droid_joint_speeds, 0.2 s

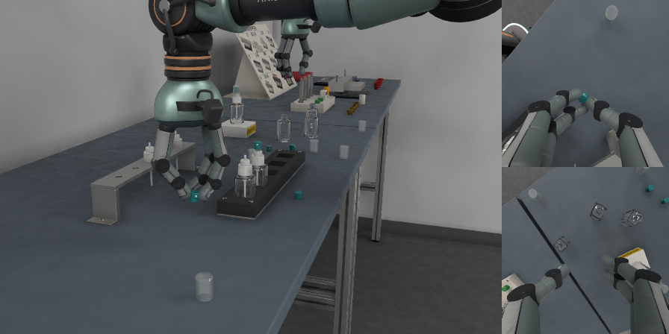R joints 27 12 75 11 -102 -75, 557 -330 1013, 0 0 -100, 31 95 0, 45, tips 0 -32 145, 12 30 146, -12 30 147. L joints -5 37 91 37 -86 -126, 392 447 936, 0 1 -100, 60 80 1, 0, tips 0 9 145, 12 -13 148, -12 -3 144. Torso joints 925. Base. Camera 20 1018 1164, 43 -86 -28, -90 -44 0

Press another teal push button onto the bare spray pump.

[0.00, 0.00, 0.01, 0.00, 0.00, 0.00, 0.64, 0.000, 0.000, 0.000, 0.000, 0.000, 0.000, 0.000, 0.000, 0.000, 0.01, -0.54, 0.65, -0.53, -0.58, 0.31, 1.00, 0.000, 0.000, 0.000, 0.000, 0.000, 0.000, 0.000, 0.000, 0.000, 0.000, 0.000, 0.000, 0.00]
